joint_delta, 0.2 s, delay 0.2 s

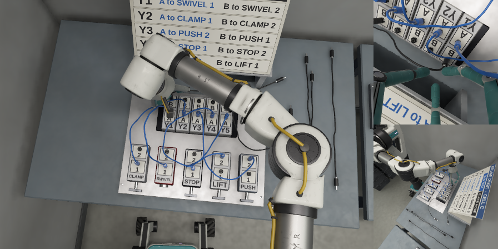R joints 89 14 -97 70 -107 82 154, 656 -9 138, 26 -17 -95, 11 98 -14, 24, tips 0 -18 199, 16 9 199, -16 9 199. Torso joints 428. Base. Camera 310 -67 1083, 24 1 -97, 2 -100 -1

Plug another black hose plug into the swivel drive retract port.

R523500504496519515489501t500499500i500500500m500501500 T502 B500500500
